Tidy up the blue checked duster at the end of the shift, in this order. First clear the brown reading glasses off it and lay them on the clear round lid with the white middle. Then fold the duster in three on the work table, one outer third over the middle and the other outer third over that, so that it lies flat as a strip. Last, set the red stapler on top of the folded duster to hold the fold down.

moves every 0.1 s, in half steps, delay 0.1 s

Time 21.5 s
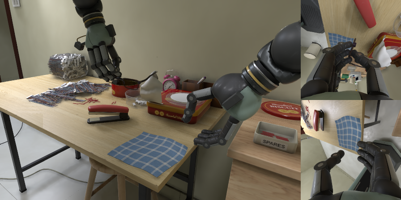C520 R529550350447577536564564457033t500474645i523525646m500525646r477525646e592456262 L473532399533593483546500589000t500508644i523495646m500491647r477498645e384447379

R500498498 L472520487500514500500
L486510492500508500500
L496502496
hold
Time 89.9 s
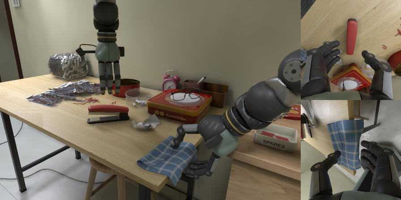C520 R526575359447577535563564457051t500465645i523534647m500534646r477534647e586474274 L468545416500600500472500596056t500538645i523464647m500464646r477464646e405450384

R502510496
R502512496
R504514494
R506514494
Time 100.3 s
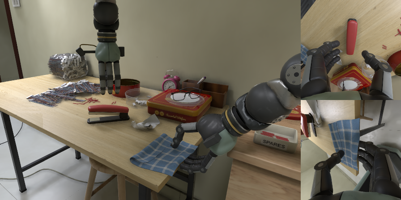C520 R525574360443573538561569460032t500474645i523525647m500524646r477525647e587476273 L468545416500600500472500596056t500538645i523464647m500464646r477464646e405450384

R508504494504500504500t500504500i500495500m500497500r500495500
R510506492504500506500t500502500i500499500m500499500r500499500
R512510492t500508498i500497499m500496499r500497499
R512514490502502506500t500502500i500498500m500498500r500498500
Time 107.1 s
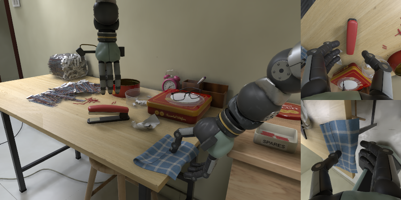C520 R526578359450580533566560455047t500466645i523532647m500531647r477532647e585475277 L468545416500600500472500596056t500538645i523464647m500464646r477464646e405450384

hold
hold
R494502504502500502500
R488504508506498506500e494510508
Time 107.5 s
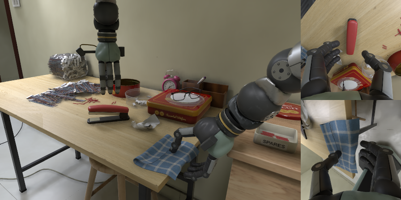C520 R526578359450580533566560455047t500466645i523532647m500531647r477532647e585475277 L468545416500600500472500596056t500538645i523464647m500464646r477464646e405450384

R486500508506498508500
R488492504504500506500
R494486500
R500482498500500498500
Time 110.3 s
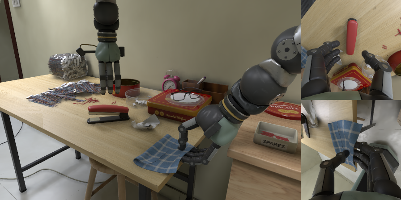C520 R527571359452582532568558454007t500487645i523512646m500512646r477512646e586469276 L468545416500600500472500596056t500538645i523464647m500464646r477464646e405450384

Rt500499500
hold
R500498498500500498500
hold
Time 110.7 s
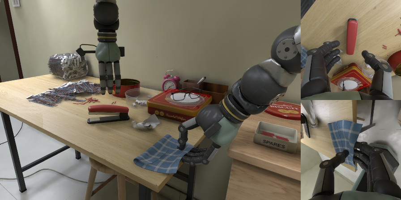C520 R527571359452582532568558454009t500486645i523512646m500513647r477512646e586469276 L468545416500600500472500596056t500538645i523464647m500464646r477464646e405450384

hold
Rt500502500i500499500m500498500r500499500
Rt500505500i500495500m500494500r500495500
Rt500505500
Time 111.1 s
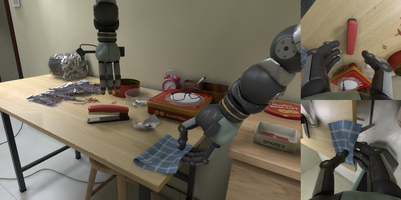C520 R527570359453582532568557454008t500486645i523512646m500512647r477512646e586468276 L468545416500600500472500596056t500538645i523464647m500464646r477464646e405450384

Rt500505500i500495500m500494500r500495500
Rt500505500i500495500m500494500r500495500
Rt500506499i500495500m500493499r500495500
Rt500507499i500495500m500492499r500495500
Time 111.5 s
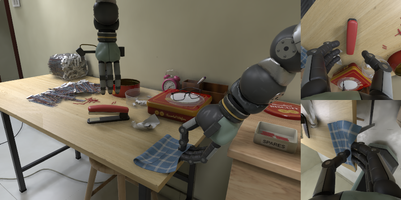C520 R527570359453582532568557454000t500490646i523506647m500508648r477506647e586468276 L468545416500600500472500596056t500538645i523464647m500464646r477464646e405450384

Rt500503499i500495500m500496498r500495500
Rt500506497i500499499m500493497r500499499
Rt500507497i500499499r500499499
hold
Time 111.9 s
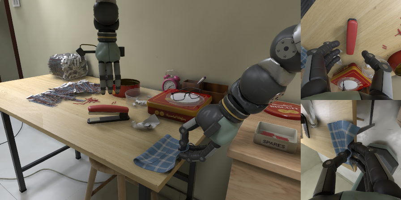C520 R527570359453582532568557454000t500490646i523502646m500508649r477502646e586468276 L468545416500600500472500596056t500538645i523464647m500464646r477464646e405450384

hold
hold
R490492502496500494500
R482484508490500488500
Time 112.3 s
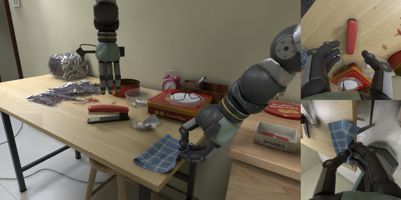C520 R527571358453583532568556454000t500491646i523502646m500508649r477502646e586468276 L468545416500600500472500596056t500538645i523464647m500464646r477464646e405450384

R476478515488500480500
R476480515485500474500
R474480515481500470500 L498498498
R476484515479500470500
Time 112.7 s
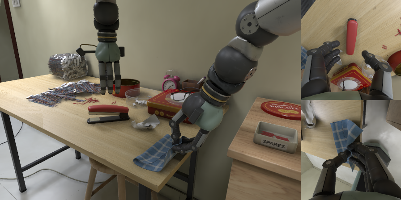C520 R522567361467592522576540449000t500491646i523502646m500508649r477502646e579462286 L468545416500600500472500596056t500538645i523464647m500464646r477464646e405450384

R476492517479500468500
R476498515479500468500
R474504515479500468500
R476508515481500470500
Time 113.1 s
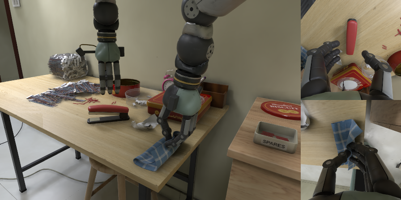C520 R517566365489599507582513445000t500491646i523502646m500508649r477502646e561455303 L468545416500600500472500596056t500538645i523464647m500464646r477464646e405450384

R478512512483500474500
R482514510486500478500
R486514506490500482500e431528530
R490510504494500488500e450534519
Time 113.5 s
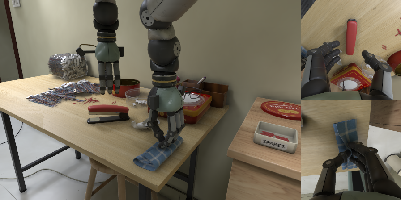C520 R513569368507600495583491444000t500491646i523502646m500508649r477502646e540456314 L468545416500600500472500596056t500538645i523464647m500464646r477464646e405450384

R494506500496500494500e472522511
Re486508504
hold
hold
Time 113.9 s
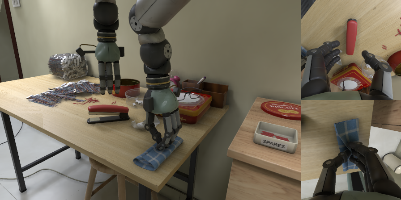C520 R512570368511599492582486445000t500491646i523502646m500508649r477502646e534460317 L468545416500600500472500596056t500538645i523464647m500464646r477464646e405450384

hold
R500498498
hold
R500498498500502500500
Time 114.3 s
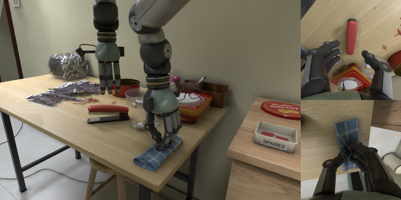C520 R512570368511599492582486445000t500491646i523502646m500508649r477502646e534460317 L468545416500600500472500596056t500538645i523464647m500464646r477464646e405450384

R500498500500508500500
R500498502500512500500
R500498502500514500500
R498498502500514500500
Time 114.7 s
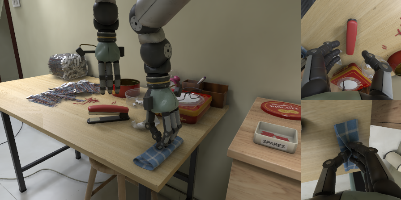C520 R512570369511599491578486440000t500491646i523502646m500508649r477502646e533461317 L468545416500600500472500596056t500538645i523464647m500464646r477464646e405450384

R498500502500512500500
R500500500500508500500
hold
hold
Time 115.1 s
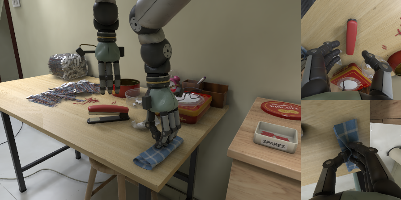C520 R511570370510599490574486434000t500491646i523502646m500508649r477502646e532462317 L468545416500600500472500596056t500538645i523464647m500464646r477464646e405450384

hold
R500498498506500504500t500503499i500503501m500495498r500503501 L502510498
R498500500508500506500t500490500i500516502m500508499r500516502 L502524498500502500500
R496500502508500508500t500476499i500525501m500520498r500525501 L504526498
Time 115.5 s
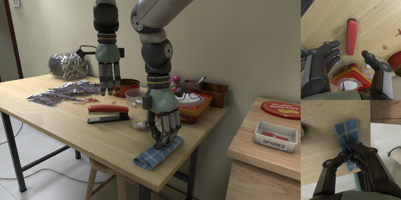C520 R511570370509599492574488434000t500491646i523502646m500508649r477502646e534462317 L468546416500600500472500596056t500538645i523464647m500464646r477464646e406451384

R492498504508500508500t500473499i500528500m500525498r500528500 L502520498
R490498504506500506500t500478499i500522499m500522499r500522499 L500512496
R490500504504500504500 L500502496
R490500506504500506500
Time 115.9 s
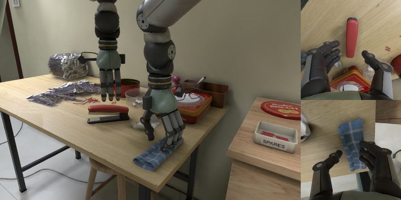C520 R510570371504600497574495433044t500468646i523529647m500530647r477529647e538462315 L468551416500600500473500596056t500538645i523464647m500464646r477464646e407453385

R492498506506500506500
R490496506508500508500
R488496508508500510500
R486492510508500510500
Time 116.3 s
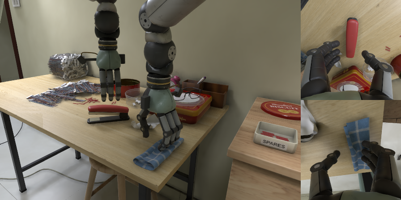C520 R507570374498600502574503433056t500462645i523536646m500536647r477535646e540462315 L468551416500600500473500596056t500538645i523464647m500464646r477464646e407453385

R484486510510500510500
R488472508510500510500
R494456504508500510500
R500442500506498510500
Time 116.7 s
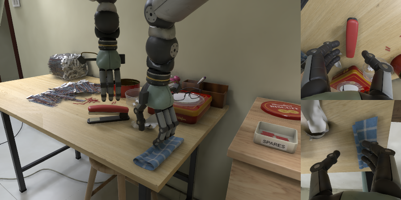C520 R504566376491599509574513434056t500462645i523536646m500536647r477536646e545462313 L468551416500600500473500596056t500538645i523464647m500464646r477464646e407453385

R510438494502496510500
R532438481498494510500
R555440469494492512500
R569440460492492514500
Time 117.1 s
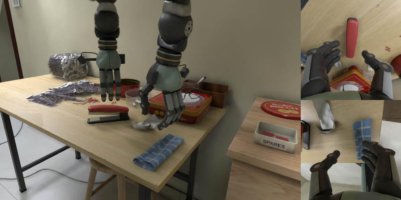C520 R509553374484598509575518436056t500462645i523536646m500536647r477536646e553454308 L468551416500600500473500596056t500538645i523464647m500464646r477464646e407453385

R571440456490490516500
R567444459490490516500
R557452465490492512500
R543462473492492508500
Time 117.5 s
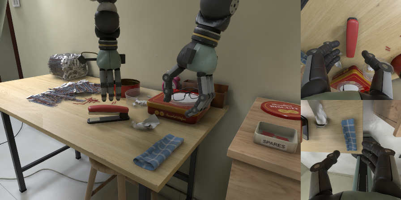C520 R523541366472596501577523440056t500462645i523536646m500536647r477536646e566448297 L468551416500600500473500596056t500538645i523464647m500464646r477464646e407453385

R530474481494494506500
R516488490
hold
hold
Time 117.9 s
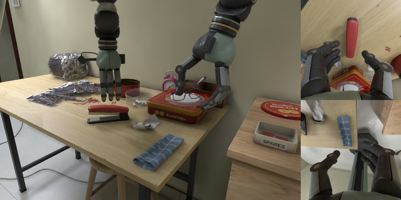C520 R529536363469595497578524442056t500462645i523536646m500536647r477536646e569444293 L468551416500600500473500596056t500538645i523464647m500464646r477464646e406453385

hold
R500498498
hold
L502496498
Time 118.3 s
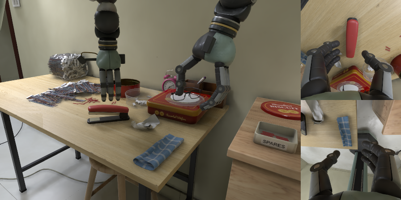C520 R529536363469595497578524442056t500462645i523536646m500536647r477536646e569444293 L468551416500600500473500596056t500538645i523464647m500464646r477464646e406453385

hold
hold
L502498496
hold
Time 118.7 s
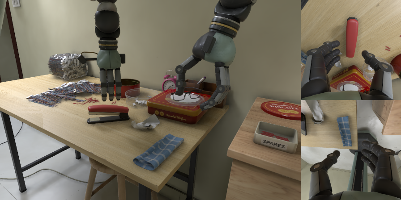C520 R529536363469595497578524442056t500462645i523536646m500536647r477536646e568444293 L468551416500600500473500596056t500538645i523464647m500464646r477464646e407453385

R502498494 L500502496
R506496480502500500500 L498516496
R513494462504500498500 L498530496500502500500
R523494441504500498500 L500536496
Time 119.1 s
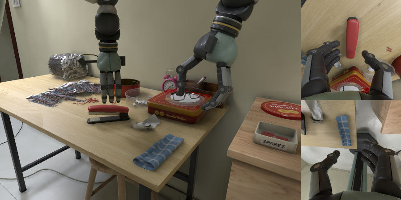C520 R530536360469595498578524442056t500462645i523536646m500536647r477536646e570444292 L468554416500600500473500596056t500538645i523464647m500464646r477464646e407454385

R528492425506500498500 L500536496e514516504
R532490415506500496500 L500532496
R532488413506500496500 L500524498
R528490419504500496500 L498516498
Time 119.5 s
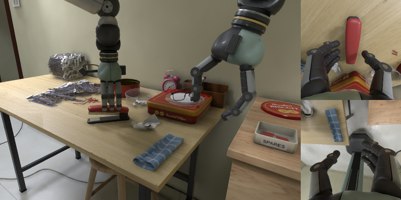C520 R536534344472596502579524443056t500462645i523536646m500536647r477536646e581442278 L469562415500600500474500597056t500538645i523464647m500464646r477464646e408457386

R524490431504500496500
R519494448504500498500
R513496464
R508498480
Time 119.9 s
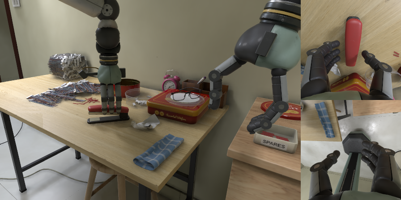C520 R540533332474596505579525444056t500462645i523536646m500536647r477536646e588441262 L468563415500600500474500597056t500538645i523464647m500464646r477464646e409459386

R502498494e496494502
hold
hold
hold
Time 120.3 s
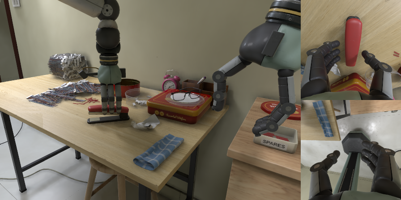C520 R541533330474596505579525444056t500462645i523536646m500536647r477536646e589441260 L468563416500600500474500597056t500538645i523464647m500464646r477464646e409459386

hold
Lt500497500i500504500m500503500r500503500
Lt500495500i500505500m500505500r500505500
Li500505500
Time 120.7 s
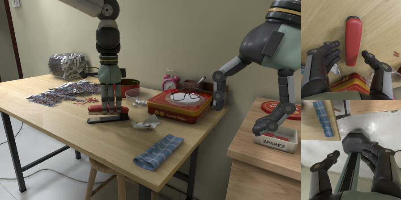C520 R541533330474596505579525444056t500462645i523536646m500536647r477536646e589441260 L469563415500600500474500597054t500537645i523465647m500465646r477465647e409459386

Lt500495500i500505500m500505500r500505500
Lt500495500i500505500m500505500r500505500
Lt500495500i500505500r500505500
Lt500495500i500505500m500505500r500505500
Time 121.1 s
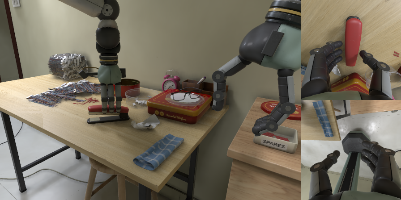C520 R541533330474596505579525444056t500462645i523536646m500536647r477536646e589441260 L469563415500600500474500597043t500532645i523471647m500471646r477471647e409459386

Lt500495500i500505500m500504500r500505500
Lt500495500i500505500m500504500r500505500
Lt500499500i500505500m500504500r500505500
Lt500501500i500506500m500504500r500505500
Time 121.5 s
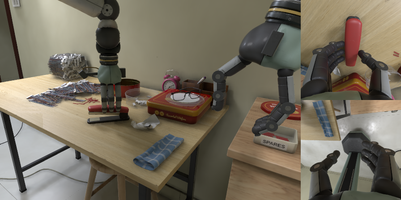C520 R541533330474596505579525444056t500462645i523536646m500536647r477536646e589441260 L468563416500600500474500597035t500528645i523476647m500476646r477476647e409459386

Li500500499m500504500r500505500
Li500500499m500505500r500502500
Lt500498499i500502499m500499500
Lt500488497i500507499m500504499r500505499
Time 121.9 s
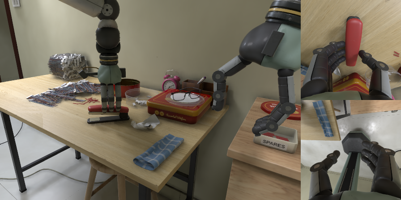C520 R541533330474596505579525444056t500462645i523536646m500536647r477536646e589441260 L469563415500600500474500597034t500529645i523477647m500478647r477479647e409459386

Lt500479493i500512497m500509497r500510497
Lt500474490i500515495m500513495r500514495
Li500515495
Li500516495m500513496r500514495
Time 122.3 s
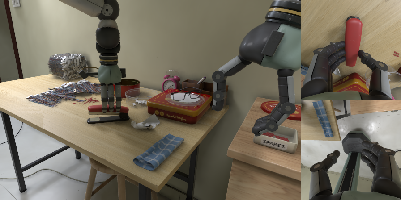C520 R541533330474596505579525444056t500462645i523536646m500536647r477536646e589441260 L469563415500600500474500597030t500526644i523479646m500479646r477480646e409459386

hold
hold
hold
L498498498
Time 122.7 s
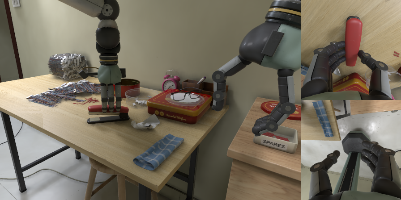C520 R541533330474596505579525444056t500462645i523536646m500536647r477536646e589441260 L469563415500600500474500597030t500526644i523479646m500479646r477480646e409459386

hold
hold
L498478498
L500456496
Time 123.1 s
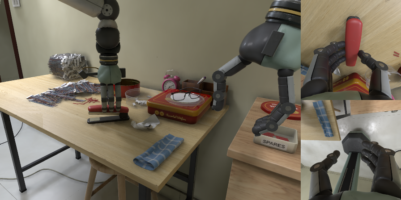C520 R541533330474596505579525444056t500462645i523536646m500536647r477536646e589441260 L468563415500600500474500597030t500526644i523479646m500479646r477481646e409459386

L512432486m500514495r500509497
L523424473500496500500
L543434453500486500500e522466496
L559456435500476500500e540476497
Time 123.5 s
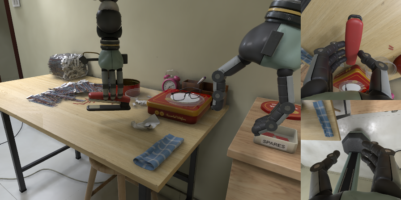C520 R541533330474596505579525444056t500462645i523536646m500536647r477536646e589441260 L472549412500600500471500596030t500526644i523479647m500479646r477483646e407453385

L566478427500470500500e556476495
L568492424500466500500e564484495
L568498422500464500500
L568500424500464500500
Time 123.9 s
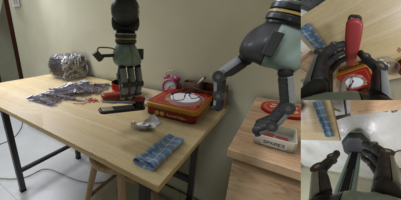C520 R542533330474596505579525444056t500462645i523536646m500536647r477536646e589441260 L487545396500600500450500587030t500526644i523479647m500479646r477483646e417448384

L568502424500464500500e574496488
L568500424500464500500e578488482
L568498426500466500500
L560504431500468500500
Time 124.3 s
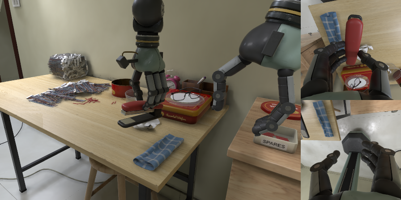C520 R542533330474596505579525444056t500462645i523536646m500536647r477536646e589441260 L502546380500600500429500570030t500526644i523479647m500479646r477483646e432447382

L549516445500474498500
L531528463500482498500
L516532480
L506530490500496500500
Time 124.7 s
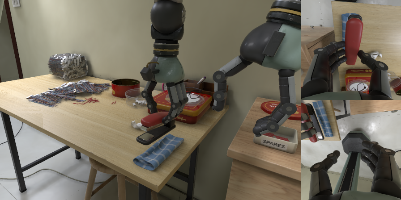C520 R542533330474596505579525444056t500462645i523536646m500536647r477536646e589441260 L511550370500600500418500558030t500526644i523479647m500479646r477483646e443452379

L500518498
hold
hold
Lt500476491i500517494m500515495r500508498
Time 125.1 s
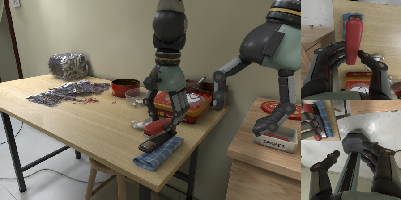C520 R542533330474596505579525444056t500462645i523536646m500536647r477536646e589441260 L512555369500600500417500556030t500526644i523479647m500479646r477483646e445455379

hold
L498502498
L498506498
L498508498
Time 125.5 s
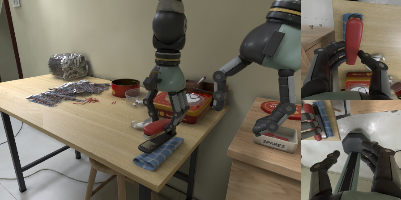C520 R542533330474596505579525444056t500462645i523536646m500536647r477536646e589441260 L512555369500600500417500556030t500526644i523479647m500479646r477483646e445455379

R498498498500500498500 L500508498
L500510498500498500500
L498510498
L498508498
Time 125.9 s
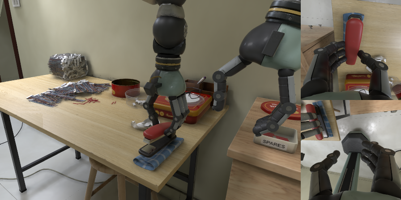C520 R542533330474596505579524444056t500462645i523536646m500536647r477536646e588440260 L512558369499600500417499556030t500526644i523479647m500479646r477483646e446457379

L500506498
L500508498
L498508498
L498508500e502502500
